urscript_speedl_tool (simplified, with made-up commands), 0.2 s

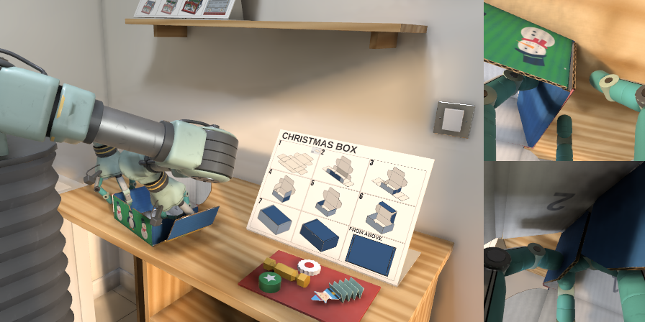R -132 491 1012, 41 81 43, -71 -1 70, 0, tips 0 -10 132, 5 5 133, -5 5 132. L -336 483 1122, 19 96 19, -98 20 -6, 59, tips 0 37 147, 32 -19 147, -32 -18 146. Base. Camera 540, 1 31 95, 100 -3 0

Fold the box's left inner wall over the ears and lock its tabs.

right: speedl(in_tool([0.000, 0.000, 0.000, 0.00, 0.00, 0.00]), a=5)
right: rq_move(221)
right: set_thumb([0.000, 0.000, 0.000])
right: set_index([0.000, 0.000, 0.000])
right: set_middle([0.000, 0.000, 0.000])
left: speedl(in_tool([-0.017, -0.023, -0.009, 0.25, -0.27, 0.49]), a=5)
left: rq_move(157)
left: set_thumb([0.000, 0.000, 0.000])
left: set_index([0.000, 0.000, 0.000])
left: set_middle([0.000, 0.000, 0.000])
set_base([0.000, 0.000, 0.00])
